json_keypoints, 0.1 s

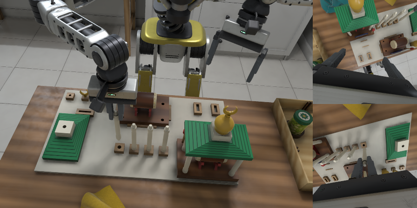R 517 -172 170, 0 0 -100, 0 -100 0, 15. L 395 129 257, 30 -17 -94, -50 -87 0, 110. Base. Camera 925 -79 701, -65 2 -76, -4 100 6
{"right": {"points": [516.3, -171.5, 290.1, 516.6, -154.6, 170.0, 516.6, -189.2, 170.2]}, "left": {"points": [359.6, 150.0, 370.0, 362.8, 73.0, 257.6, 427.5, 185.1, 257.1]}, "base": [0.0, 0.0, 0.000]}

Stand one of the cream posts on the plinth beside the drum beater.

{"right": {"points": [487.7, -176.3, 303.0, 487.6, -166.6, 183.0, 487.6, -186.6, 183.1]}, "left": {"points": [359.3, 149.9, 369.8, 362.5, 72.9, 257.4, 427.3, 185.0, 256.9]}, "base": [-0.2, 0.0, 0.000]}
